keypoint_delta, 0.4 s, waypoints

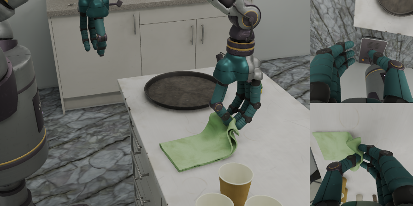R 240 680 1136, -4 100 -2, 92 5 38, 5, tips 0 -16 231, 37 2 233, 0 17 235, -37 6 233. L -261 590 1608, 0 100 0, 39 0 -92, 52, tips 0 42 232, 37 -39 235, 0 -38 234, -37 -39 235. Camera 783, -1 48 88, 100 3 0

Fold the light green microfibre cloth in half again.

R432490470500500501491500497t500508497i500498499m500493497r500498499 L500500500499501504503501496t500500500i500500500m500500500r500500500
